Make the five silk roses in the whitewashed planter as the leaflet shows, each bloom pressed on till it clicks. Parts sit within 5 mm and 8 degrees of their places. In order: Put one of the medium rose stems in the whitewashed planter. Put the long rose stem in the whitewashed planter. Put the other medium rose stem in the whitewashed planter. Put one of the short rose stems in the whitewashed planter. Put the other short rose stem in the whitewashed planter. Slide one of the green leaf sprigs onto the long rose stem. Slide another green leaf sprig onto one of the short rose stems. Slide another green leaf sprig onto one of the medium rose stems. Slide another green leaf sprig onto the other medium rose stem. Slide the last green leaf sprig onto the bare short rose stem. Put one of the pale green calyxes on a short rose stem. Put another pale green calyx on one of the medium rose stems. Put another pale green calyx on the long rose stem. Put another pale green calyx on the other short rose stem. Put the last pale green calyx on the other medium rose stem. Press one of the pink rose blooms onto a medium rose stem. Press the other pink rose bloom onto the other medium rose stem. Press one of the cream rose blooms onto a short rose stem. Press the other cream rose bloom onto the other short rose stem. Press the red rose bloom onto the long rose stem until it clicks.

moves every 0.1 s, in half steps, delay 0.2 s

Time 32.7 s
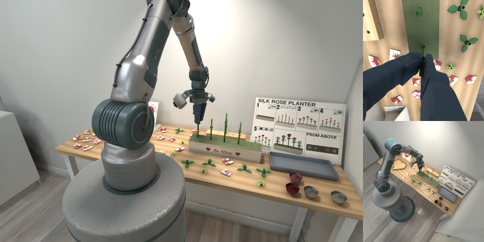C523 R520605484500600500436500423005e490470426

hold
R499498497
hold
hold
R498518499
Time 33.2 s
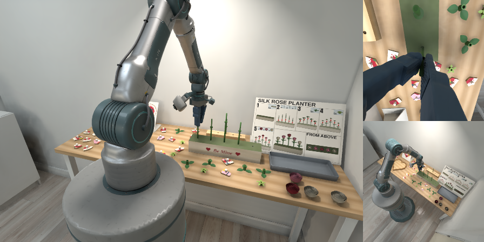C523 R520607483500600500436500423005e490471427

R498538499
R498548499
R498540499500500500514
R496524499500500500511
hold
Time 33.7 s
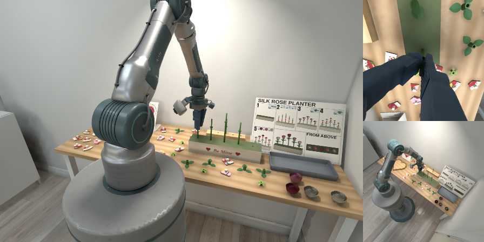C523 R520616484500600499436500423005e493476432

hold
R499496497
hold
hold
hold
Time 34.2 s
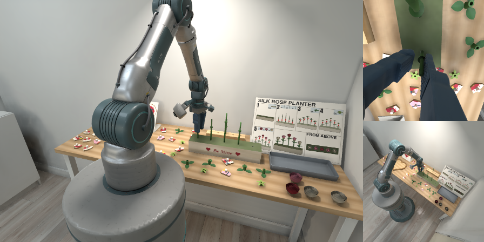C523 R520617484500600499436499423017e493476432

hold
R497476497
R496450494
R498424493
R503416497
R530424517500506500500
R560444540500510500500
